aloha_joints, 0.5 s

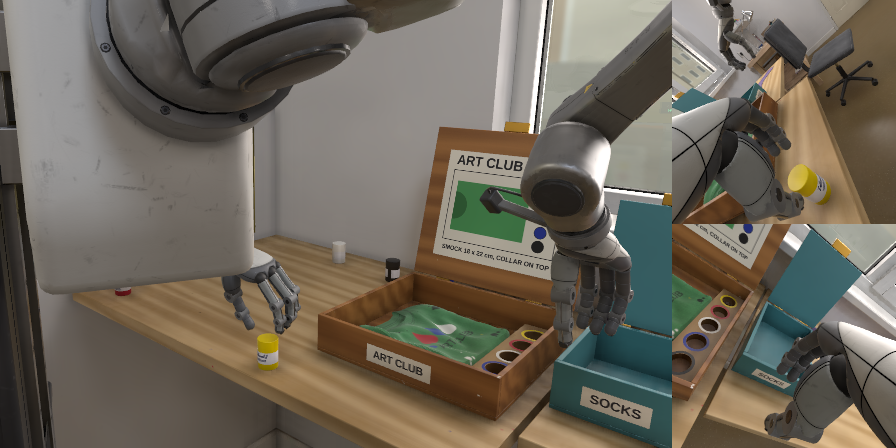R joints 104 42 -116 117 -137 48 -75, 542 -71 177, 0 0 -100, 95 30 0, 49, tips 13 18 134, 25 84 135, 7 83 135, -11 84 131. L joints -45 73 -28 138 -10 -8 25, 246 290 79, 25 -11 -96, -57 78 -24, 54, tips 13 -16 134, 25 -85 136, 6 -86 135, -11 -87 131. Torso joints 791. Base. Camera -4 -558 471, 39 89 -25, 92 -40 2
[-0.784, 1.266, -0.488, 2.404, -0.174, -0.145, 0.444, 0.52, 0.013, -0.016, 0.134, 0.025, -0.085, 0.136, 0.006, -0.086, 0.135, -0.011, -0.087, 0.131, 1.818, 0.729, -2.032, 2.035, -2.389, 0.831, -1.305, 0.47, 0.013, 0.018, 0.134, 0.025, 0.084, 0.135, 0.007, 0.083, 0.135, -0.011, 0.084, 0.131, 0.791, 0.000, 0.000, 0.000]

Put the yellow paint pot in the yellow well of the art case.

[-0.726, 1.228, -0.542, 2.333, -0.170, -0.122, 0.424, 0.52, 0.013, -0.016, 0.134, 0.025, -0.085, 0.136, 0.006, -0.086, 0.135, -0.011, -0.086, 0.131, 1.818, 0.729, -2.032, 2.035, -2.389, 0.831, -1.305, 0.47, 0.013, 0.018, 0.134, 0.025, 0.084, 0.135, 0.007, 0.083, 0.135, -0.011, 0.084, 0.131, 0.791, 0.000, 0.000, 0.000]
